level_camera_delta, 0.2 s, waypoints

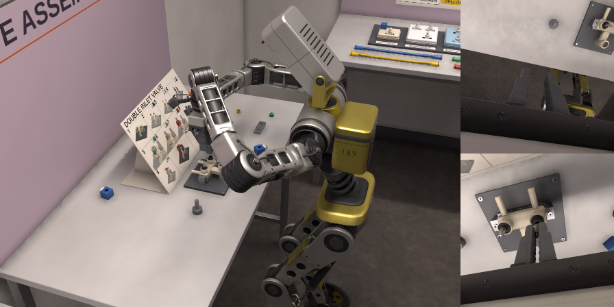R -99 1086 1548, 0 100 0, 34 0 94, 7. L -92 868 1265, -1 100 0, 34 0 94, 23. Base. Camera 1190, -1 58 81, 100 2 0

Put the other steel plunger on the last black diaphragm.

R500503500500500500493 L500500500 B500500500
